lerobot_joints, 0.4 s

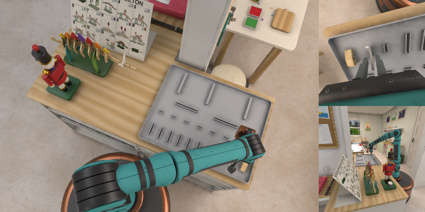R joints 50 1 118 0 60 -51, 421 -430 37, 0 0 -100, -1 100 0, 22. Base. Camera 135 -189 1146, 32 13 -94, 39 -92 1
{"j1.pos": 50.0, "j2.pos": 1.3, "j3.pos": 118.1, "j4.pos": -0.1, "j5.pos": 60.5, "j6.pos": -50.7, "grip.pos": 20, "forward.pos": 0.0, "left.pos": 0.0, "turn_left.pos": 0.0}

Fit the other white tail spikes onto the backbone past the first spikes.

{"j1.pos": 50.0, "j2.pos": 1.3, "j3.pos": 118.1, "j4.pos": -0.1, "j5.pos": 60.6, "j6.pos": -50.7, "grip.pos": 0, "forward.pos": 0.0, "left.pos": 0.0, "turn_left.pos": 0.0}
